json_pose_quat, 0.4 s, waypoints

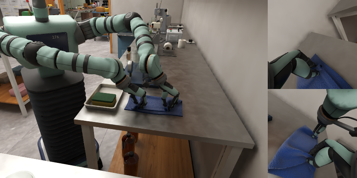R 611 223 20, -9 19 -98, 84 55 3, 2, tips 13 32 104, 18 47 105, 3 47 105. L 696 316 21, 1 -2 -100, -75 -66 0, 2, tips 12 -27 105, 17 -42 105, 3 -42 105. Camera 1082 -151 427, -71 52 -48, 58 82 3
{"right": {"position": [0.611, 0.223, 0.020], "rotation": [0.084, -0.472, -0.875, -0.063], "gripper": 0.002, "thumb": [0.013, 0.032, 0.104], "index": [0.018, 0.047, 0.105], "middle": [0.003, 0.047, 0.105]}, "left": {"position": [0.696, 0.316, 0.021], "rotation": [0.004, 0.912, -0.410, 0.009], "gripper": 0.002, "thumb": [0.012, -0.027, 0.105], "index": [0.017, -0.042, 0.105], "middle": [0.003, -0.042, 0.105]}}

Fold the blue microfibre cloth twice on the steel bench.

{"right": {"position": [0.612, 0.224, 0.020], "rotation": [0.085, -0.468, -0.877, -0.068], "gripper": 0.000, "thumb": [0.014, 0.040, 0.101], "index": [0.017, 0.040, 0.102], "middle": [0.003, 0.044, 0.104]}, "left": {"position": [0.698, 0.318, 0.035], "rotation": [0.001, 0.914, -0.406, -0.017], "gripper": 0.000, "thumb": [0.014, -0.043, 0.100], "index": [0.016, -0.034, 0.103], "middle": [0.004, -0.039, 0.104]}}
